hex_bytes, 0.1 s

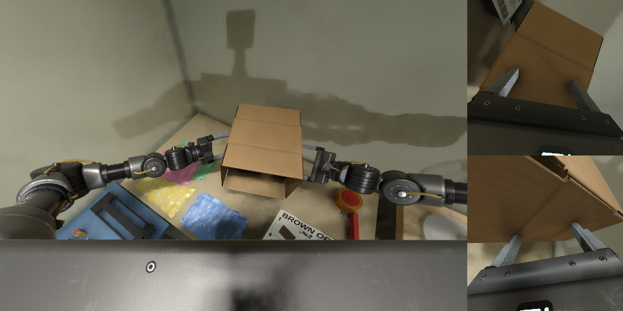R 257 527 336, -61 48 63, 17 -71 69, 100. L -31 531 411, 88 17 44, 8 -97 23, 100. Base. Head 0 56. Camera 784, 0 83 56, 100 0 0

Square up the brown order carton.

80080080080080080017880080080080080080016E80080082A800800
